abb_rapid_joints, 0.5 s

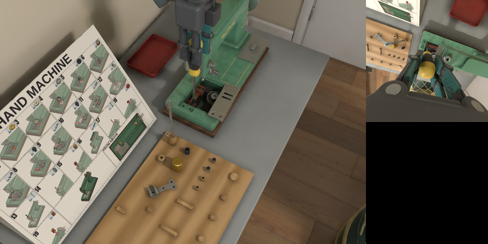R joints 114 15 67 68 119 85 59, 887 13 238, -1 1 -100, -20 -98 -1, 28. Torso joints 531. Base. Camera 727 605 840, 17 -54 -82, -96 -29 -1
MoveAbsJ [114.4,14.8,67.1,68.4,118.7,84.6,59.1], vmax, fine, tool0;
g_MoveTo 27.8;
Set_torso [530.7];
Set_base [0.0,0.0,0.0];

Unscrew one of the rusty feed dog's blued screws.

MoveAbsJ [117.4,13.7,61.7,68.9,123.2,81.2,100.1], vmax, fine, tool0;
g_MoveTo 0.0;
Set_base [0.0,0.1,0.0];
